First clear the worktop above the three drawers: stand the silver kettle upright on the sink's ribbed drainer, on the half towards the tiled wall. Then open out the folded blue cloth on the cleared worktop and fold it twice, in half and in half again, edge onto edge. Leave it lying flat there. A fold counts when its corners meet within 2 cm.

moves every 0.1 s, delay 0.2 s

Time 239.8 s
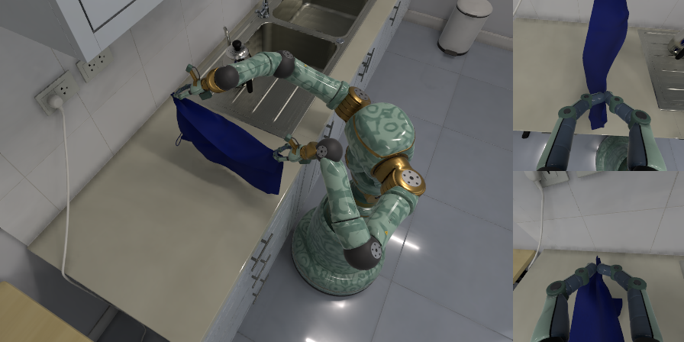C557 R445682435411543513523519595000t500493595i500503594e525687471 L516696389428558539548500588000t500509597i500502594e566700320

hold
hold
hold
hold
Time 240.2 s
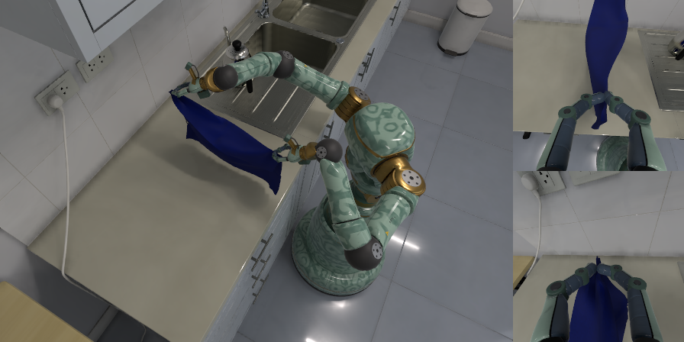C557 R444681436410542515525520595000t500493595i500503594e525687471 L516696389428558539548500588000t500509597i500502594e567700320

hold
hold
hold
hold
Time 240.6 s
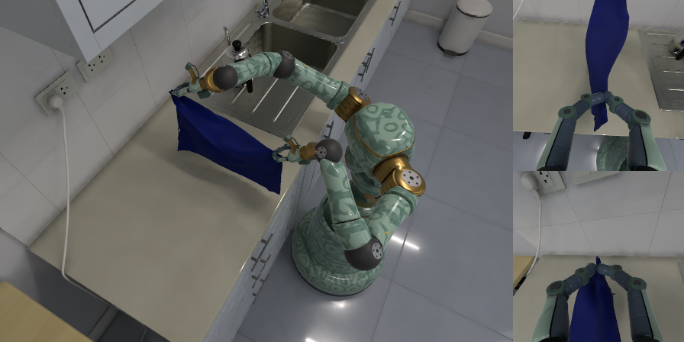C557 R444681436410542515525520595000t500493595i500503594e525687471 L516696389428558539548500588000t500509597i500502594e567700320

hold
hold
hold
hold
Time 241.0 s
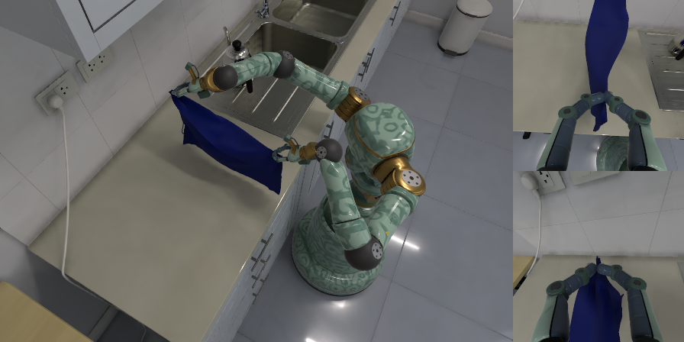C557 R444681436410542515525520595000t500493595i500503594e525687471 L516696389428558539548500588000t500509597i500502594e567700320

hold
hold
hold
hold
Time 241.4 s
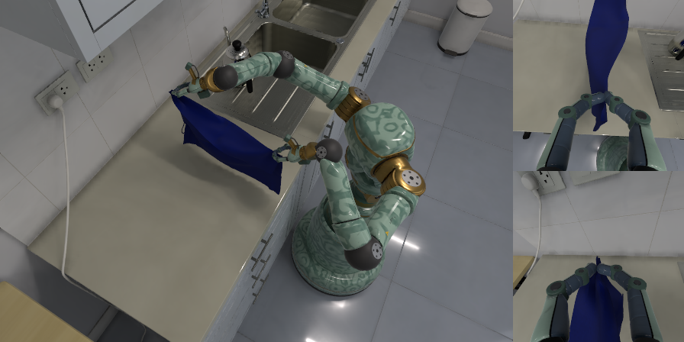C557 R444681436410542515525520595000t500493595i500503594e525687471 L516696389428558539548500588000t500509597i500502594e567700320

hold
hold
hold
hold
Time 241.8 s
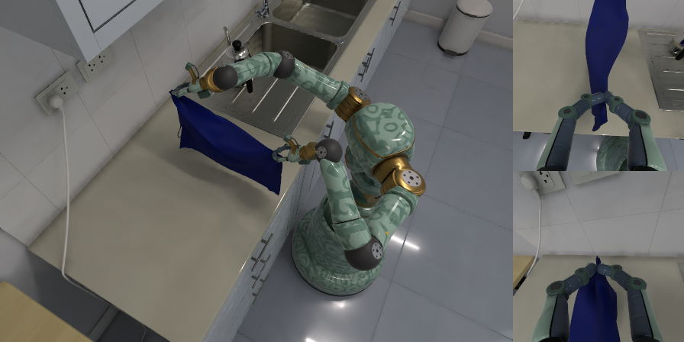C557 R444681436410542514525520595000t500493595i500503594e525687471 L516696389428558539548500588000t500509597i500502594e567700320

hold
hold
hold
hold
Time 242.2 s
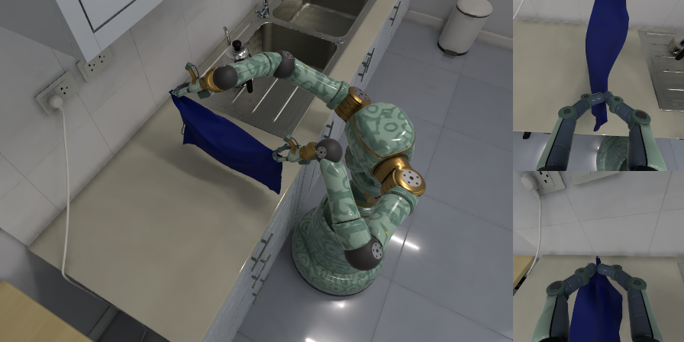C557 R444681436410542514525520595000t500493595i500503594e525687471 L516696389428558539548500588000t500509597i500502594e567700320

hold
hold
hold
hold
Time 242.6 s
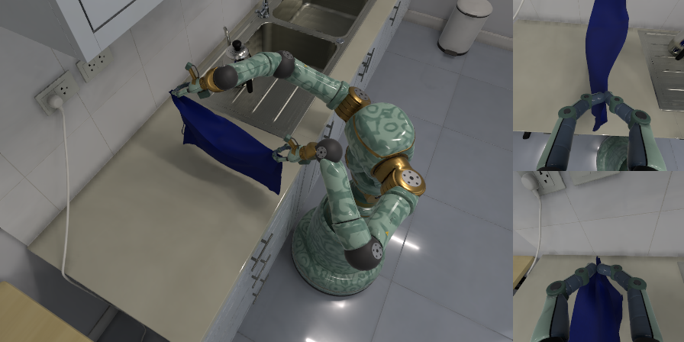C557 R444681436410542514525520595000t500493595i500503594e525687471 L516696389428558539548500588000t500509597i500502594e567700320

hold
hold
hold
hold
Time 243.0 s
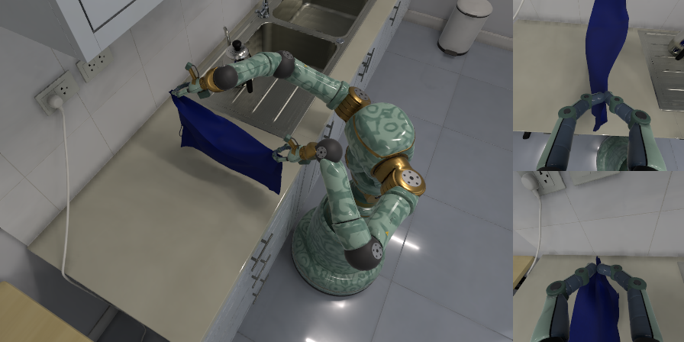C557 R444681436410542514525520595000t500493595i500503594e525687471 L516696389428558539548500588000t500509597i500502594e567700320

hold
hold
hold
R505509510501502498500 L503510508499500499500
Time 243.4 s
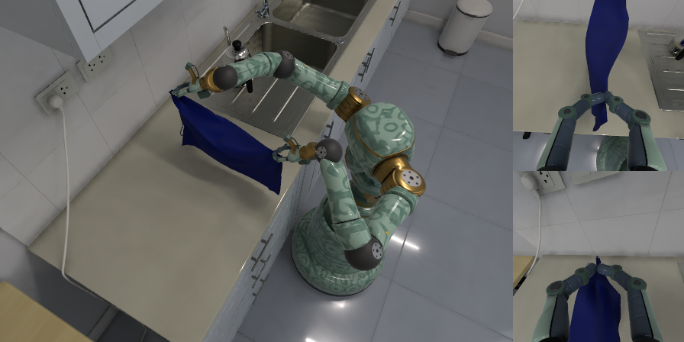C557 R444681436410542514525520595000t500493595i500503594e525687471 L516696389428558539548500588000t500509597i500502594e567700320

R508519521503503496500e504504517 L505520516498500497500
R510522526503504495500e506506521 L507524521498500497500
R512522526502504495500 L509525522498500497500
R514524526501503495500 L511525523498500496500
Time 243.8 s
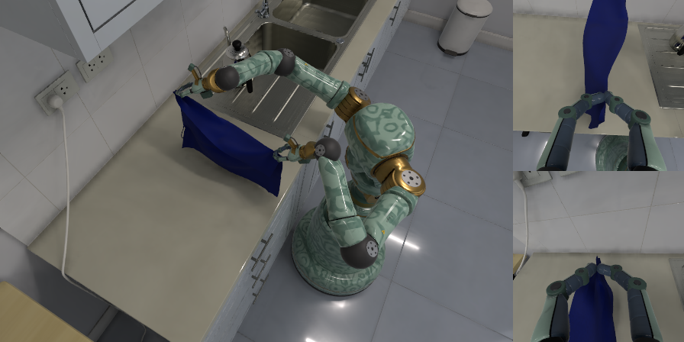C557 R446687442413545518528516595000t500493595i500503594e526688475 L517702393430560538548501588000t500509597i500502594e565700321

R516524527501501495500 L513525525498500496500e485500515
R516525528500501495500 L514525525498500496500
R516525528500502495500 L514525525498500497500
R516526526500501495500 L514526525498500497500
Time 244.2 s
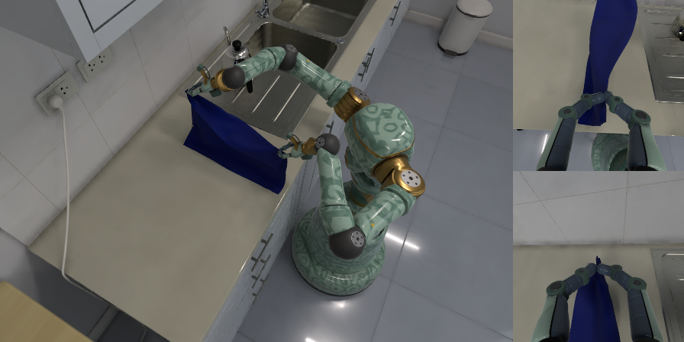C557 R452698453417551522533512594000t500493595i500503594e529693486 L521713404433565536548501588000t500509597i500502594e558701327

R516527525500501495500 L515526525498500496500
R514527522499501493500 L513525522498500496500
R512528518498501491500 L512523519498500496500
R511530515497500491500 L511523517498499496500i500533450
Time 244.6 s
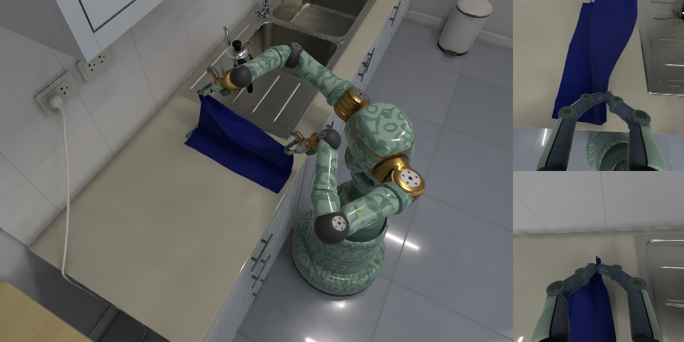C557 R459710465422558524535510593000t500493595i500503594e535699497 L527725415437570534548501588000t500509597i500502594e551703337

R511530514497500491500 L511523517498500496500
R511530515497500491500 L510523517498500496500
R510531515497500490500 L510523517498500496500
R510531514498500490500 L511524517498500496500
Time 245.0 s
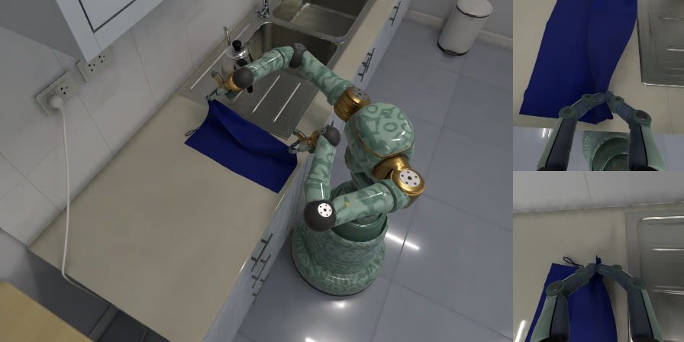C557 R463724472431569521537509592000t500493595i500503594e540704503 L532736423442575531548501588000t500510597i500503594e545706347

R510528513498500491500e507505506 L510522516498500497500
R507517508 L506513509499500498500
hold
R501500499500500500500 L502500499
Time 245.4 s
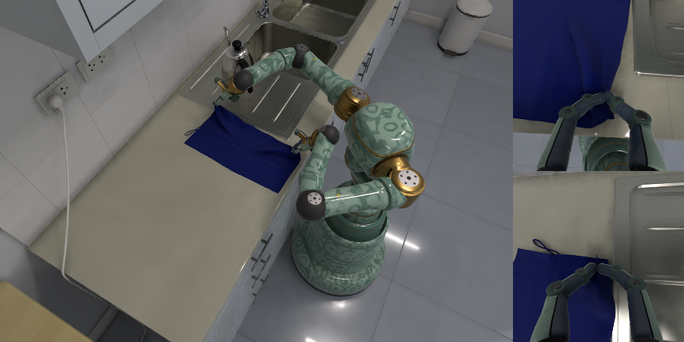C557 R467738479441579518538507592000t500493595i500503594e544708507 L535746430446579529548501588000t500510597i500503594e541712358

R501498499
hold
R501501500
R501512500 L501503500
R501522499 L501506500t500458461i500533451
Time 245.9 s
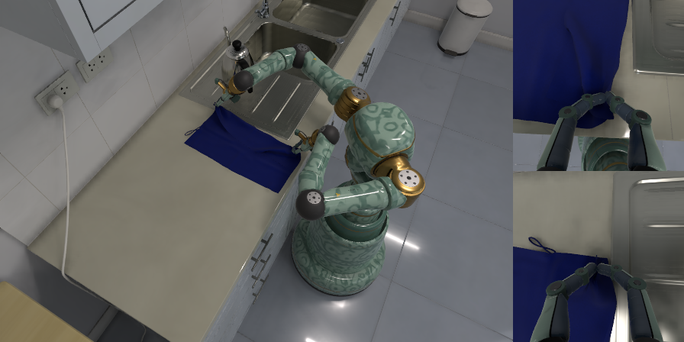C557 R467738479441579518538507592000t500493595i500503594e544708507 L536746430446579529548501588000t500510597i500503594e541712358

R502517499t500511494i500487493 L501504499t500464473i500528468
Rt500500499i500501500 Lt500481490i500511490
Rt500491501i500512503 Lt500504499i500485503
Rt500490501i500514503 Lt500509499i500482502
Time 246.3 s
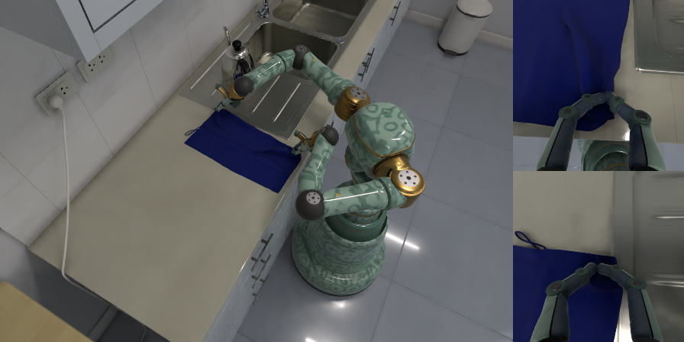C557 R467745479441579518538507592000t500493595i500504594e544710508 L536748430446579529548500588000t500510597i500502594e541713358

Lt500511500i500481502
Rt500497500i500506501 Lt500506500i500489501
Ri500502500 Li500497500
R501497499500499500500t500494500i500506500 L501498499500499500500t500506500i500494500
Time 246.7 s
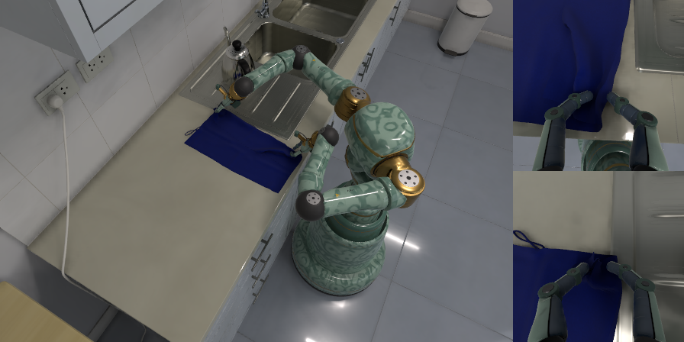C557 R467745479441579518538507592020t500484596i500515596e544710508 L536748430446579529548501588018t500516596i500486596e541713358

R499488495500493501500t500492500i500508500 L499490496501493497500t500507500i500493500
R497479491500488501500 L498481494502487494500
R496475490501486501500i500504500 L497477492502485493500
R495476489501485501500 L496478491502484492500
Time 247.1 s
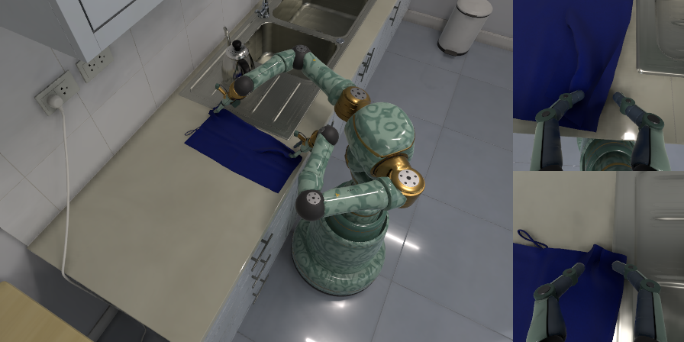C557 R467743478440578515534508594030t500479596i500520597e544710508 L535746430446580527544499590032t500522596i500479597e541712358

R494482488501484501500 L495484489502484492500
R493489487501484502500 L494490488502484493500
R493496486500485502500 L493494487502484493500
R492500485500485501500 L493498487502484493500
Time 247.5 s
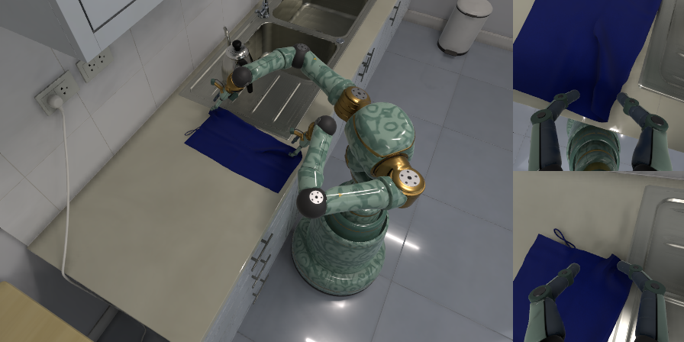C557 R464734473437578502512507599037t500476596i500524597e543708507 L533738426451585517521492597038t500524596i500476597e541708357

R492502485501485501500 L493500486502484493500
R492504484501485501500 L492501486502484492500e503496490
R492504484500485501500 L492502485502484492500e504491489
R492504484500485501500e490499490 L492502486502484493500
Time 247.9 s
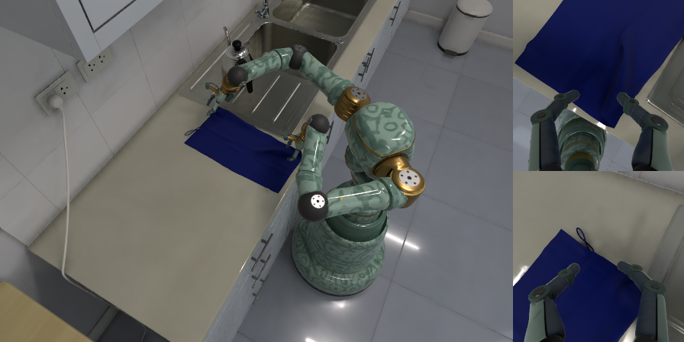C557 R460733467437576488489506599037t500475596i500524597e541708505 L529737420457590509496489599038t500524596i500476597e542709355

R491503485501485502500e490498489 L492501486502484493500
R491503485501485502500 L492501485502485493500
R492504484501485501500 L492501485502485493500
R492503484500485501500 L492501486502484493500
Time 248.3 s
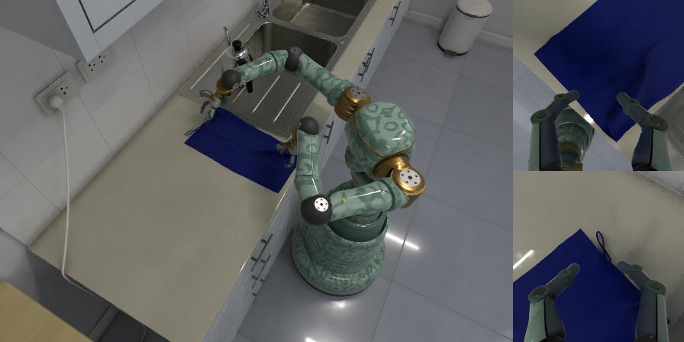C557 R455735460440575474466505594037t500475596i500524597e537707501 L525738414467594502470488595038t500524596i500476597e543707351

R492504485500485501500 L492502486502484492500
R492505484501485501500 L492503485502484492500e503498493
R492506484501484501500 L493504486502484493500e504496491
R493507486500484502500 L493506486502484493500e503500493
